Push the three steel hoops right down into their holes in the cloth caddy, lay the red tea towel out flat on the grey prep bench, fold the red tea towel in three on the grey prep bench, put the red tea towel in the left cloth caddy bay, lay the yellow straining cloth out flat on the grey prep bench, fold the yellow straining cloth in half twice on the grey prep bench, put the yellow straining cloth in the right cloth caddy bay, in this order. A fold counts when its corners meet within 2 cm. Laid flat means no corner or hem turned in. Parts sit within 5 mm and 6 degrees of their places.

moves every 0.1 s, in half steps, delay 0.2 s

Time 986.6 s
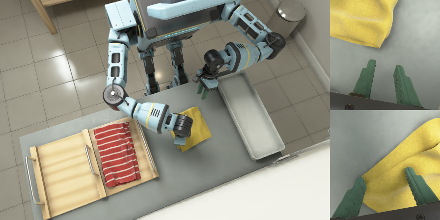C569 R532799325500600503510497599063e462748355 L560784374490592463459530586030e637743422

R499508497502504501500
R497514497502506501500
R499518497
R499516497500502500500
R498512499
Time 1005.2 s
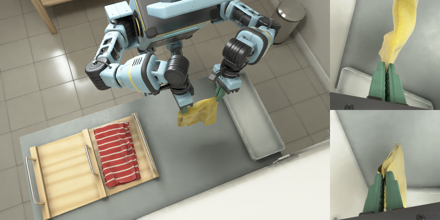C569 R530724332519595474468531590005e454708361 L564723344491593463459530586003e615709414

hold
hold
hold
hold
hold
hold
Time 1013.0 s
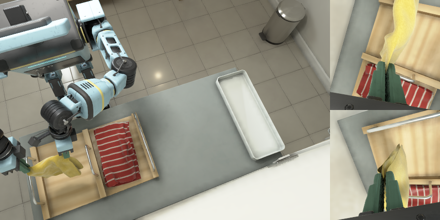C569 R391737276517594469468535588005e313714313 L424736288489590458457533584003e472717368

R511548472494500500500 L514546475493498502500
R511550478493500497500 L512552481492498499500e516524502
R505550487491500496500 L509552488491498496500
R501548496491500496500 L503548497493496497500
R499542508491500496500e477514499 L497542507493496497500e509514499
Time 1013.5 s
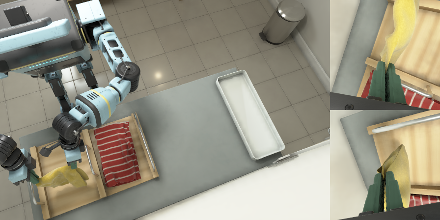C569 R394751268518591464468540586005e314721311 L427749281490587452456539581003e475725367

R494540519493500497500 L493540517493498497500
R491536529494500498500 L487536527492500499500
R485542533494500498500 L486542535496498499500
R487536533494500498500 L484534535494498498500
R486538535494500498500 L483538536494498498500
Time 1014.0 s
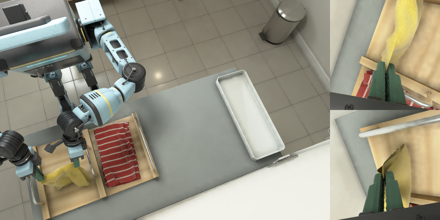C569 R393761271520588457469547583005e308727310 L426760285493584446455545577003e481731369

R486538535494502498500 L487540538496498499500
R485538537494502498500 L490540537496498499500
R485538537494500498500 L488540536494500498500
R486538535 L486540535494498498500
R486534535496500499500 L486538535494498498500
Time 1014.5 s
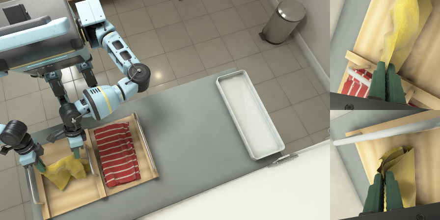C569 R389771281522585452471553580005e301732311 L422770295495581442454550574003e485736372

R483536536494500498500 L483536536495498496500
R483536538494500498500 L483536536497498497500
R483536538494500498500 L482538536496498499500
R484536535494500498500e488514502 L484538535494498498500
R487536533494500498500 L489534534494498498500e502516501
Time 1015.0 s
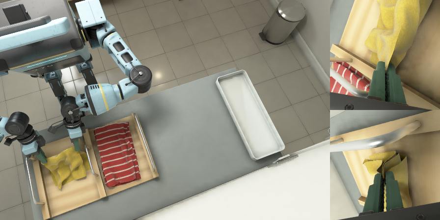C569 R385782292524582447472558577005e295737312 L417782306499578438455555570003e487742374

R487534532 L489532534
R489530528 L488528530
R490534526 L489534528
R493526523 L490528524
R493522523 L492526520
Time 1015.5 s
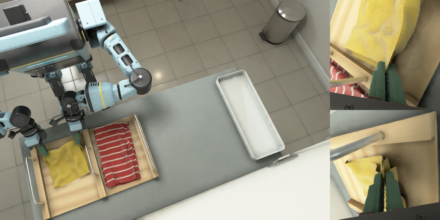C569 R381792301525580445473560575005e293742313 L414791314500576435454557568003e487748374

R494520521 L493522519
R496516516 L494518515
R498512510 L496514511
R498508506
R499504502
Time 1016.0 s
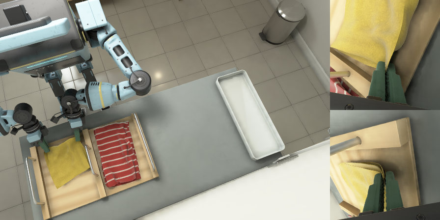C569 R380797306525580445473560575005e293746313 L412797319500576436454557568003e487752374

hold
hold
R500498500500500500508 L500498500500500500514
R499494502500500500513 L499496502500500500513
R499492504 L498492506
R497492507 L496490509
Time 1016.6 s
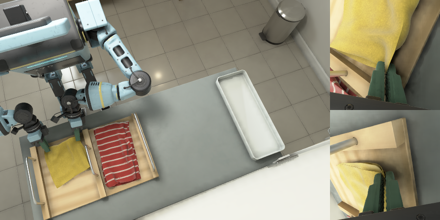C569 R379798307525580445473560575005e293746313 L412797320500577436454557568004e487753374

R494486515504500501500 L494484515502502501500
R493478523507500503504 L493478523507502503505
R493474523513500505500 L495472528515504506500e509474504
R494470521519500507500 L500468528520506508505
R494472519520500508500 L507462526520508508500
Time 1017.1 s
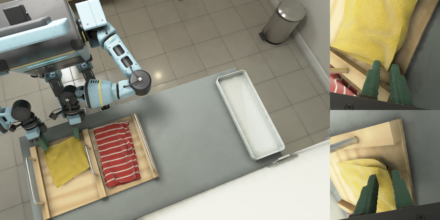C569 R378795309524581446472559576023e293744313 L411794323499577436455556569016e487751374

R494474519520500510507 L512458524520508508500
R498476510516500513500 L519448516519506507500
R504476501513500516505 L526444510517504507500
R505478498512500518500 L531444508515504506500
R506476496512500518506 L533444509513506505500
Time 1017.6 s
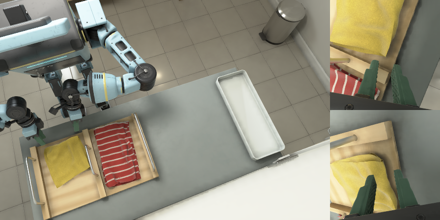C569 R377786315516591462468542585029e294738312 L413782330489588453456538581021e492743378

R506476496512500518500 L533442509513506505500
R505480498511500515500 L531446508514504503500
R503488499507500509500 L520466504510502502500
hold
hold
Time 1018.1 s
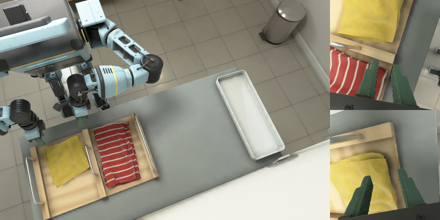C569 R378780314501596473462526589040e303733310 L422767333483592465458525587021e498736384

hold
hold
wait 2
L500502500
hold
hold
